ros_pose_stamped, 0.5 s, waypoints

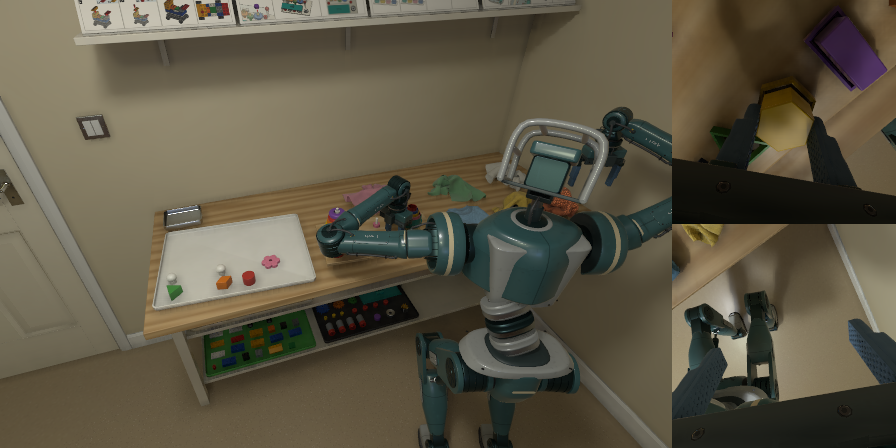R 285 -303 289, 0 0 -100, 0 -100 0, 110. L 305 310 58, 0 0 -100, -73 -69 0, 41. Base. Camera -792 504 909, 81 1 -59, 1 -100 -1
right_pose: {position: {x: 0.2853, y: -0.3035, z: 0.2890}, orientation: {x: 1.000, y: -0.001, z: 0.000, w: 0.000}}
right_gripper: {position: 0.1100}
left_pose: {position: {x: 0.3046, y: 0.3095, z: 0.0576}, orientation: {x: -0.919, y: 0.395, z: 0.000, w: 0.000}}
left_gripper: {position: 0.0415}
base: {forward: 0.0000, left: 0.0000, turn_left: 0.000}

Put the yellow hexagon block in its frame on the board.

left_pose: {position: {x: 0.3046, y: 0.3095, z: 0.0456}, orientation: {x: -0.919, y: 0.395, z: 0.000, w: 0.000}}
left_gripper: {position: 0.0366}
base: {forward: -0.0001, left: 0.0002, turn_left: 0.000}
